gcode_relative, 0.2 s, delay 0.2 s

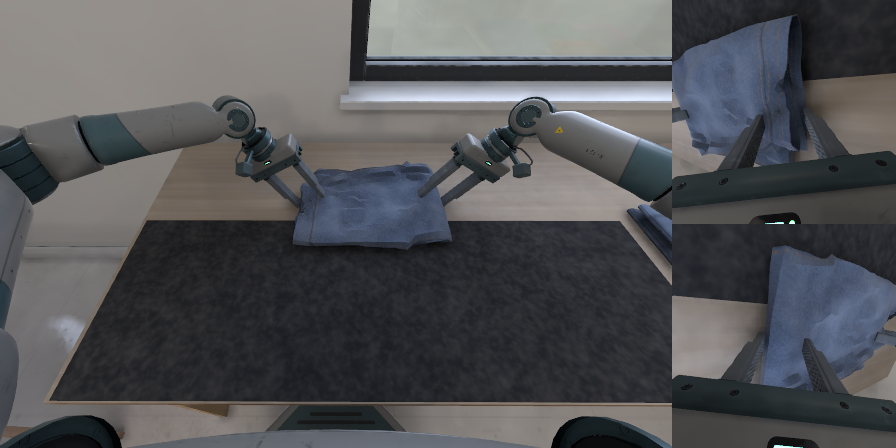R 630 -249 32, 0 53 -85, 0 85 53, 60. L 629 71 32, 0 -50 -87, 0 87 -50, 64. Base. Head 0 52. Camera 131 -1 553, 62 0 -79, 0 -100 0

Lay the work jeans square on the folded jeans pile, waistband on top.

T2 G91 G1 X0.2 Y-0.4 Z-0.1
